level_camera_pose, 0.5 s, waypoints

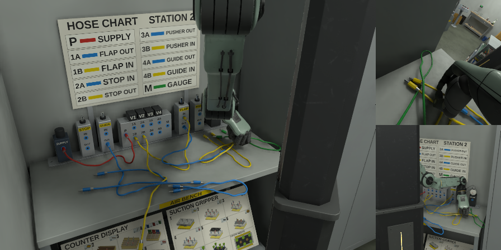R 218 716 1216, -1 98 21, 69 16 -70, 0, tips 21 46 129, 25 64 131, 8 54 75, -13 52 67. Base. Camera 733, 0 46 89, 100 0 0
R554679554499598521569516430000t500500500i500500500m500500500r500500500 B500500500

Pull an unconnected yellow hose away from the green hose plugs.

R556675535501599516583508444000t505524484i505478483r500500501
